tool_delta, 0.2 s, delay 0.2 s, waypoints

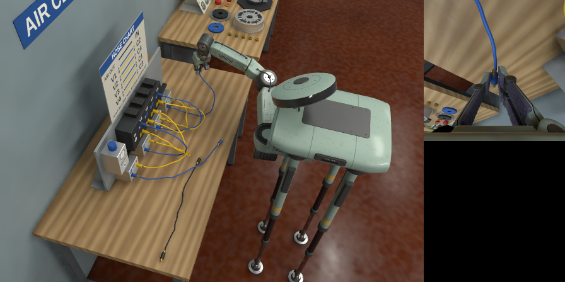R -15 1381 1685, -13 95 29, -91 1 -42, 15. Base. Camera 1528, 3 76 64, 100 -4 0

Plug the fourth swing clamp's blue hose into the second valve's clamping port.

R553565440493501479486 B500499500
